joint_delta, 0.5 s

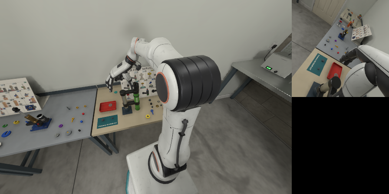R joints 6 5 101 14 86 -118, 547 82 1060, 1 -1 -100, 26 97 0, 129, tips 27 -4 178, 33 146 178, 9 146 178, -14 57 94, -31 55 85. Torso joints 455. Base. Head -23 48. Camera 14 127 1520, 62 -26 -74, -39 -92 0

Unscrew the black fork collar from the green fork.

R545536459480542454497t496496498i500500500m500500500r500500500l500500500 B500500500
